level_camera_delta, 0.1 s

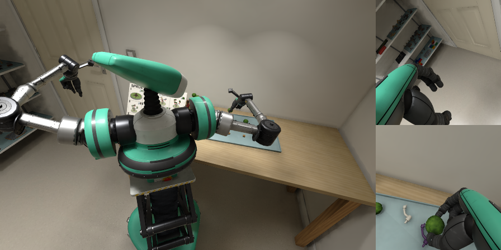R 333 712 1060, -34 93 16, 42 0 91, 19, tips 15 22 124, 15 68 125, 7 45 65, -10 42 58, -21 41 52. L -599 504 879, -1 100 0, 75 0 -66, 45, tips 15 -16 124, 24 -76 125, 6 -77 125, -10 -40 66, -21 -39 59. Base. Camera 835, 2 63 77, 100 -3 0

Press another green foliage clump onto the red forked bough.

R432487511500487500485t500507499i501494499m500500501r500500500l500499501 L500500500500500500501t500500500i500500500r500500500l500500500
